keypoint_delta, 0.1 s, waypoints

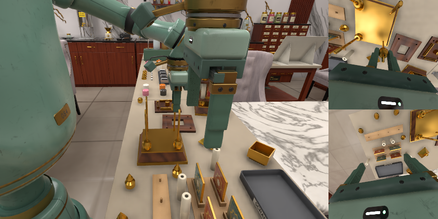R 58 129 242, 0 100 0, -7 0 100, 110. L 41 250 532, 0 100 0, -7 0 100, 25. Base. Camera 386, 1 44 90, 100 -2 0

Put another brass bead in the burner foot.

R500500500 L500504502500499495500499506 B500500500
